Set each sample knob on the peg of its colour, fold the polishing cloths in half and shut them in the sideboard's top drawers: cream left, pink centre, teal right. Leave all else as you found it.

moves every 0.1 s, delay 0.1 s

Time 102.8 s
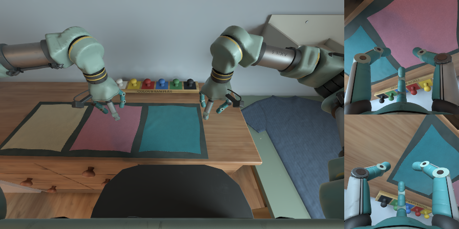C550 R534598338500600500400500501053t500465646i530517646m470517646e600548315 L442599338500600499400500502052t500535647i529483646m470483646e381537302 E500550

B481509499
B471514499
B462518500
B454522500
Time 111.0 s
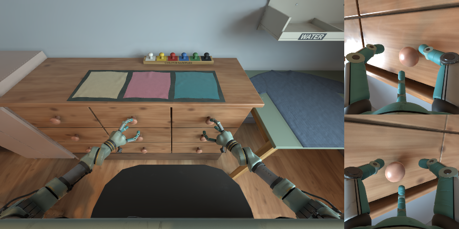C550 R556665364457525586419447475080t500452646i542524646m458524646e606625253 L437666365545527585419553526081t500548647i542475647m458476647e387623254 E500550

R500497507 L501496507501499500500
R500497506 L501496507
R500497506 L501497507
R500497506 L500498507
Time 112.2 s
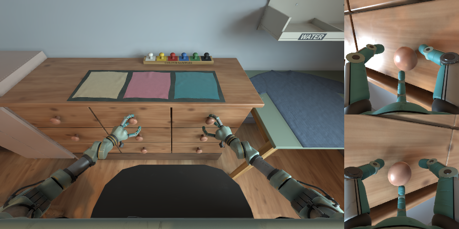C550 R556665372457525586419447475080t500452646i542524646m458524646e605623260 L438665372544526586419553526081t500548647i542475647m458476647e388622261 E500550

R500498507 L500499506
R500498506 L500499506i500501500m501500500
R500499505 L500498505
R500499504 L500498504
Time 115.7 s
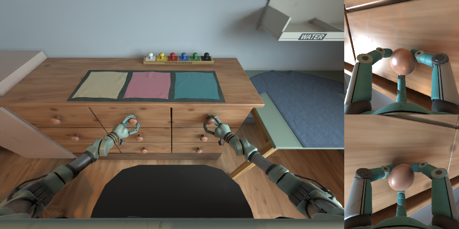C550 R555665375455526586420447474037t500476644i526515645m477512645e605622264 L438665375544526586419553526039t500528646i526485646m478487645e389621264 E500550

Lm521512489
Li475516487
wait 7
Ri476487489m523492489
R501498497 L500497495m521511488
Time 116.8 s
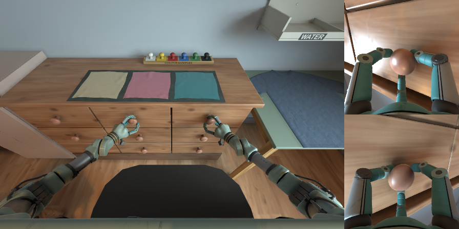C550 R555665375455526586420446474037t500476644i526515645m477512645e605622264 L438665375545526585419553526038t500527645i525485646m478488645e389620265 E500550

R501498494 L500497493
R501498492 L500497491
R501498490 L499497490
R501498488 L499497489
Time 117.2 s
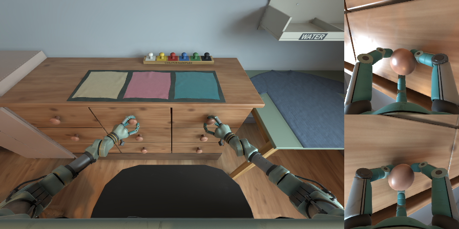C550 R555665374456526586420446474038t500476644i526515645m477512645e605622263 L438665374545526585419553526038t500527645i525485646m478488645e389621263 E500550

R501498488 L499497489
R501498488 L499497489
R501498489 L499497489
R501498489 L499497489i475517487m522510489
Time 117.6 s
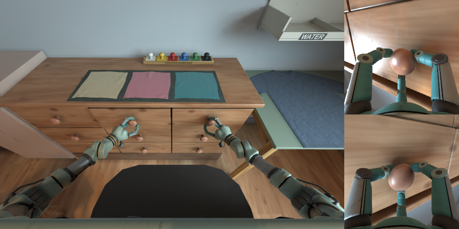C550 R555665371456526586420446474038t500476644i526515645m477512645e606622261 L438665372545526585419553526038t500527645i525485646m478488645e388621261 E500550

R501498489 L499497490
L500497492
Rm523493489
hold
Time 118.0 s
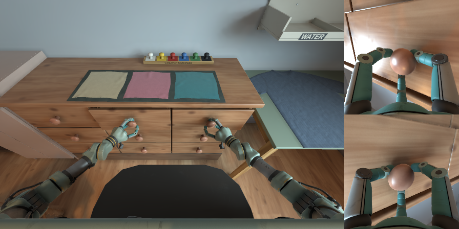C550 R555665369455526586420446474038t500476644i526515645m477512645e606623258 L438665370545526585419553526038t500527645i525486646m479488645e388622258 E500550

hold
R501498496 L499497496
R501498494 L499497494
R501498490 L499497490
R501498484 L499497483
R501498477 L499497476
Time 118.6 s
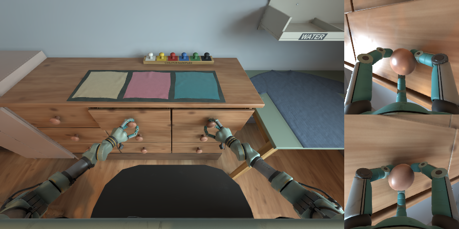C550 R555665368455526586420446474038t500476644i526515645m477512645e606623257 L438665369545526585419553526038t500527645i525486646m479488645e388622257 E500550

R501498470 L499497469
R500498464i475488489m524494488 L499497465
R500498461 L499497462
R500497460 L499497461
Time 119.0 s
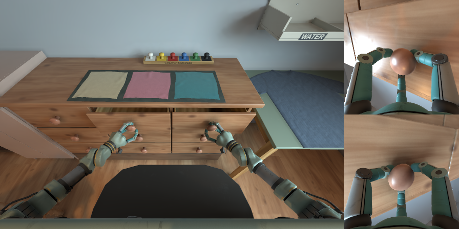C550 R555665361456526586420446474038t500476644i526515645m477512645e607624250 L438665361545526585419553526038t500527645i525486646m479488645e387623249 E500550

R500497460 L499497461
R500498461 L499498461
R500498461 L499498461
R500498460 L499498461
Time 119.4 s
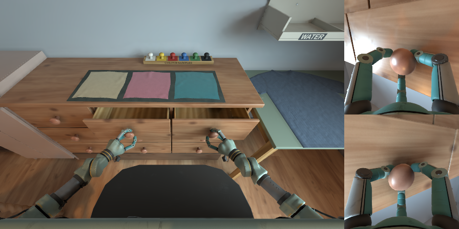C550 R555665350456526586420446475038t500476644i526515645m477513645e608625239 L438665350545526585419553526038t500527646i526486646m479488645e386624239 E500550

R500498460 L499498461
R500498460 L499498461i476518486
R500498460 L499497461
R500498460 L499497461
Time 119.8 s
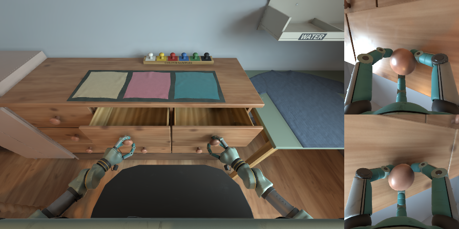C550 R555665338455526586420446474038t500476644i526515645m477513645e608624228 L438665339545526585419553526038t500527645i525486646m479488645e386623228 E500550

R500498460 L499498460
R500498461 L499498461
R500498463e501491471 L499498463
R500498467 L499498467
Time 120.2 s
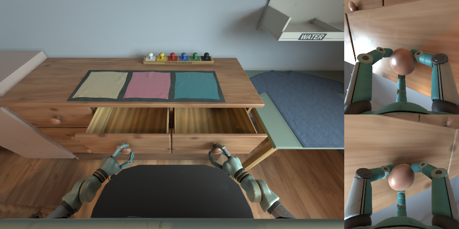C550 R555665327455526586419447474038t500476644i526515645m477513645e608622218 L438665327545526585419553526038t500527645i526486646m479488645e385620218 E500550

R500498474 L499498474
R501498481 L499498481
R501498488 L499498488
hold
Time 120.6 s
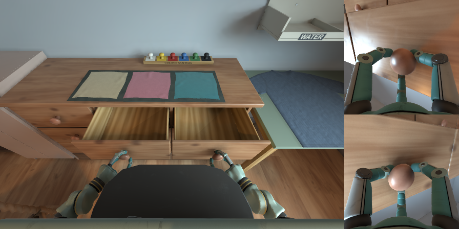C550 R555665319455526586420446474038t500476644i526515645m478513645e609619212 L438665319545526585419553526038t500527645i526486646m479488645e385618212 E500550

hold
hold
R500499499500500500500 L500498499500500500500
hold
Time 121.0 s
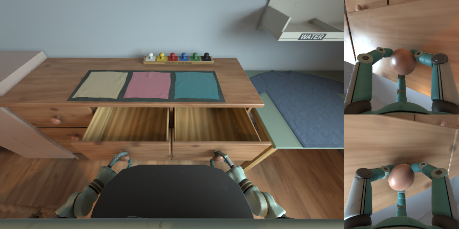C550 R555665318455526586420446474038t500476644i526515645m478513645e609619211 L438665318545526585419553526038t500527645i526486646m479488645e385617211 E500550

hold
hold
R500499499500500500500 L500499499500500500500
hold
hold
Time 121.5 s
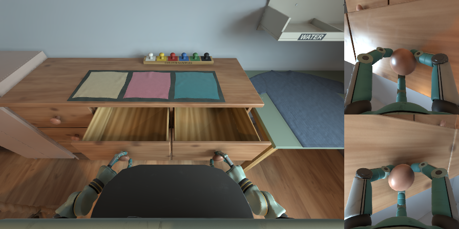C550 R555665318455526585420446474037t500476644i526515645m478513644e610619212 L438665319546526585420554526037t500527645i526486646m479488645e384617213 E500550

hold
Rt500511495i476488489m523493489 Lt501483493i476516487m519509490
Rt500505498i488494496m511497496 Lt500492497i488508495m509504496
Rt500499500i500500501m500500501 Lt500501500i500500501m500500501
Rt500497500i501501500m499501500 Lt500502500i501499500m499499500
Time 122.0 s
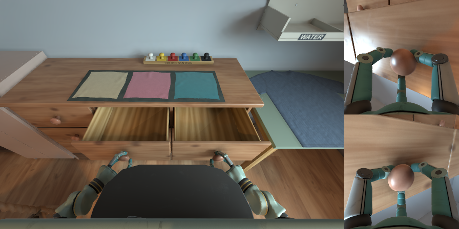C550 R555665318454526585420446474037t500477644i526515645m477512645e610619213 L438665319546526585420554527038t500527645i526486646m479488645e383617213 E500550

Rt500497500i502502500m498502500 Lt500502500i502499500m498499500
Lt500502499i502499499m498499499
Lt500501500
Lt500501500i501500500
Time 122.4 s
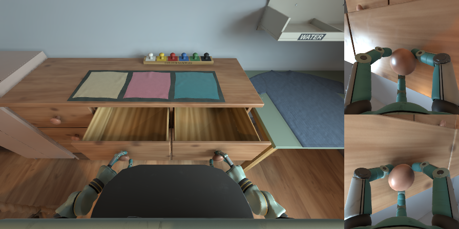C550 R555665319455526585420446474043t500474644i528517645m475514645e610619213 L438665319546526585420553526044t500531645i529484645m477486645e384617213 E500550

Li500501500
R500498498t500489502i508504501m491505501 L500498498t500510501i507495501m489493501
R501498495501501500500i506503501m493504501 L499498496501499501500t500507501i504497501m491495501
R501498494t500488502i508504501m491505501 L499498494t500509501i507495501m489494501
R501498494t500487501i509505500m489506501 L500498494t500510500i509494500m489494501
